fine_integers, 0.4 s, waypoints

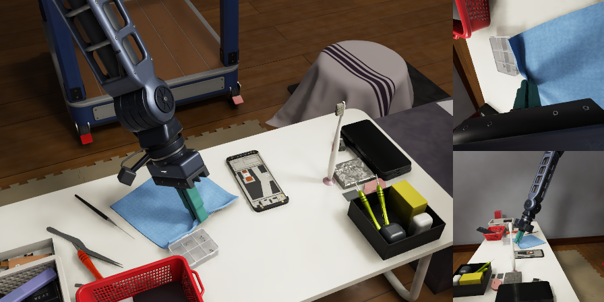R 980 -118 18, 46 22 -86, -78 -37 -51, 3. Camera 1554 -300 716, -68 28 -67, 39 92 -1
98035,-11768,1784,-22517,14192,-3888,281

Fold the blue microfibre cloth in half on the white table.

96683,-12622,2119,-20518,12931,-5338,0
